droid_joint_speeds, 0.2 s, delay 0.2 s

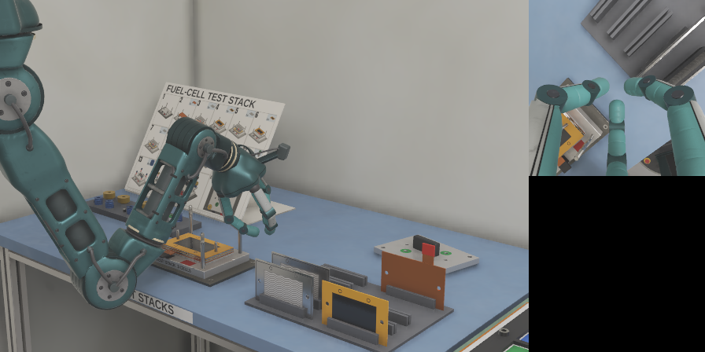R joints 2 18 132 21 -90 151, 534 22 124, 43 -4 -90, -76 -55 -34, 19, tips 0 -18 152, 15 9 152, -15 9 152. Torso joints 635. Base. Camera -216 -1256 641, 49 83 -27, 86 -51 0

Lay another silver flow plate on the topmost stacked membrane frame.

[0.19, 0.49, -0.63, -0.18, -0.43, 0.23, 0.87, 0.000, 0.000, 0.000, 0.000, 0.000, 0.000, 0.000, 0.000, 0.000, 0.000, 0.000, 0.000, 0.00]
